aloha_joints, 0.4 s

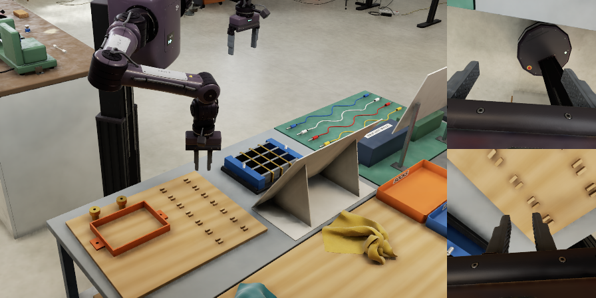R joints 85 80 -103 118 -74 -9 18, 364 -354 108, 1 0 -100, -95 -31 -1, 28. L joints 142 22 -111 114 -70 43 150, 386 48 378, 0 1 -100, -51 -86 0, 110. Torso joints 841. Base. Camera 721 -1591 962, -20 83 -52, 97 26 5
[2.475, 0.377, -1.940, 1.988, -1.220, 0.753, 2.624, 1.00, 1.479, 1.404, -1.790, 2.055, -1.291, -0.163, 0.315, 0.25, 0.841, 0.000, 0.000, 0.000]

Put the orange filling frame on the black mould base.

[2.475, 0.377, -1.941, 1.988, -1.220, 0.753, 2.622, 1.00, 1.444, 1.664, -1.783, 2.110, -1.267, -0.164, 0.394, 0.25, 0.841, 0.000, 0.000, 0.000]
